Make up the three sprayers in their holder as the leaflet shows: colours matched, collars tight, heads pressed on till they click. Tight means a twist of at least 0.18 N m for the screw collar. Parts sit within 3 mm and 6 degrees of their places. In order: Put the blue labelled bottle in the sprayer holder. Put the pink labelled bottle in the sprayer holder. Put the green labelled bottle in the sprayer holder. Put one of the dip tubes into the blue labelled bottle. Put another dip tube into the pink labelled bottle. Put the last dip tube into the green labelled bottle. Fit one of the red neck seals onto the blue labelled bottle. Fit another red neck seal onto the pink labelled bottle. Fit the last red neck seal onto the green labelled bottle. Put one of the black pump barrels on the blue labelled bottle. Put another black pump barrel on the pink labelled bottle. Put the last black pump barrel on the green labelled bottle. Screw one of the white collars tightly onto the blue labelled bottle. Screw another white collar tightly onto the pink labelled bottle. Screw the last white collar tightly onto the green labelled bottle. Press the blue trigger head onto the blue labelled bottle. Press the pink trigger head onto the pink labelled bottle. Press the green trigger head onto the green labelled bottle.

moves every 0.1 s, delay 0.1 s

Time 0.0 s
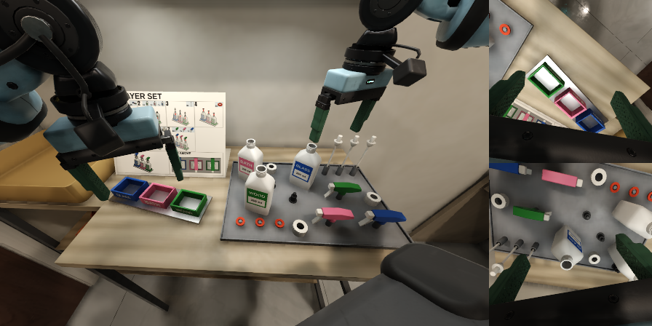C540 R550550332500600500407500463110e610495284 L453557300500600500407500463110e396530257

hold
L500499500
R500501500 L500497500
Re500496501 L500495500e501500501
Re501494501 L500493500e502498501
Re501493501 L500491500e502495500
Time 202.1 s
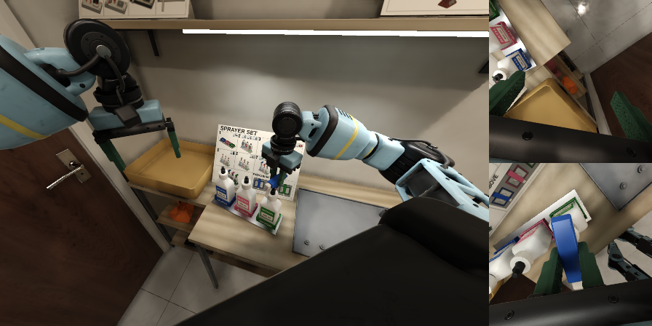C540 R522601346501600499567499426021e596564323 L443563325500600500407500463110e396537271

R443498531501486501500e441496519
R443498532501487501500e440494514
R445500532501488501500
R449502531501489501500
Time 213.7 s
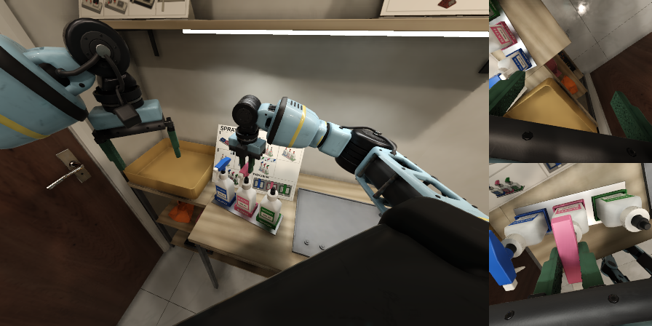C540 R500602359500600500587500450021e571561331 L443563325500600500407500463110e395536271

R500506500
R499506499
R499506499
R499506499
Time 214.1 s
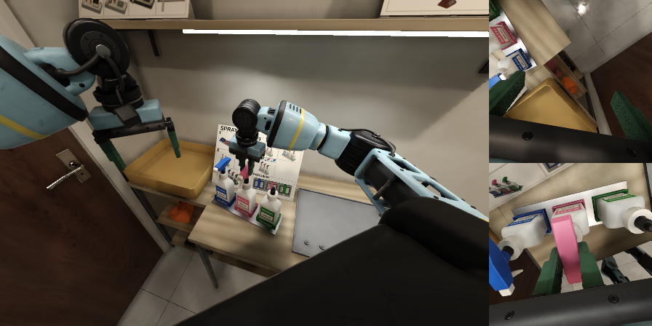C540 R500604358500600500587500450021e571563331 L443563325500600500407500463110e395536271

R500506500
R500506500
R500504500
hold
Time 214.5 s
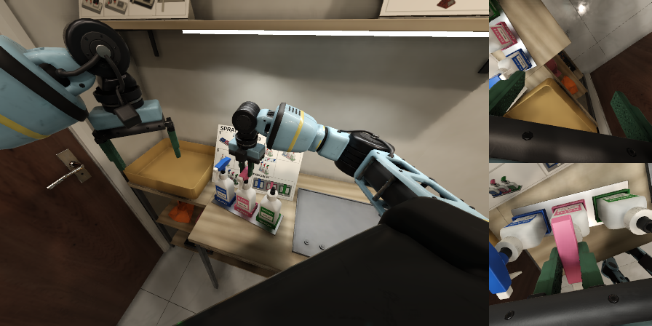C540 R500606358500600500587500450021e571563331 L443563325500600500407500463110e395536272

hold
R500506500
R501510500
R501512500
R500513499
hold
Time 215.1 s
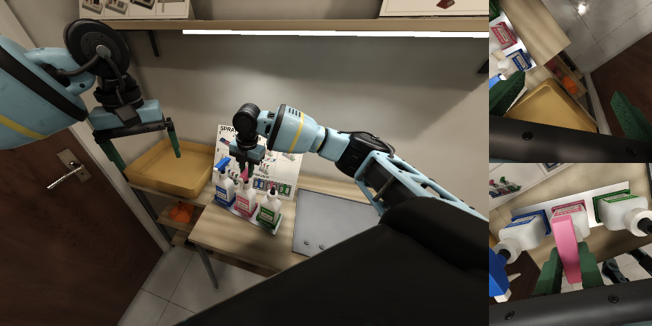C540 R500607359500600500587500450021e571564331 L443563325500600500407500463110e395537272

hold
R500506499
R500502499499500499500
R500501499
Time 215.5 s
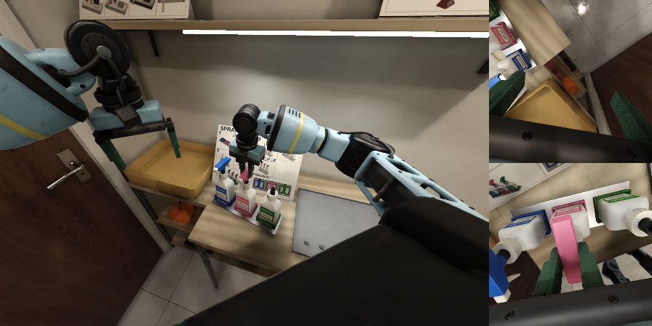C540 R500607358500600501587501450021e571564331 L443564325500600500407500463110e395537272

hold
hold
hold
R500501500500500500515
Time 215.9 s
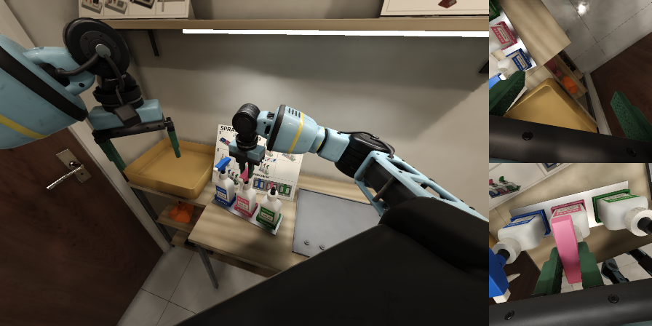C540 R500607358500600500587500450021e571564331 L443563325500600500407500463110e395536271

hold
hold
hold
R500498500
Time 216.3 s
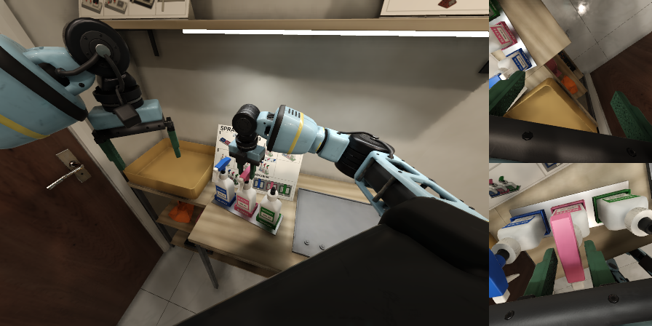C540 R500607358500600500587500450036e571564331 L443563325500600500407500463110e395536271

R500489501
R501478501500501500500
R510472498500503500505e509482501
R523474493500506500500e524477498
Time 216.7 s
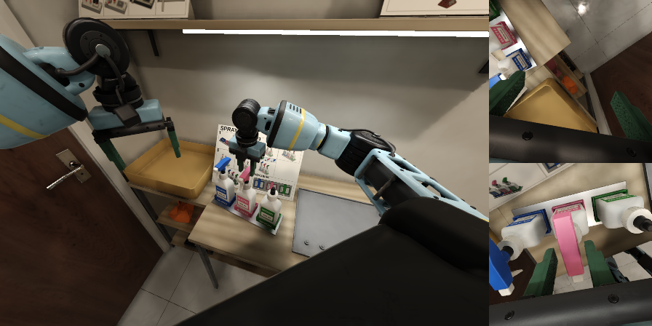C540 R501601358500600500586500449037e573560331 L443563325500600500407500463110e396536271

R542485488500510500497e543486491
R558499484499513500500e556498483
R563510482499516500500e560503475
R561515482499517500500
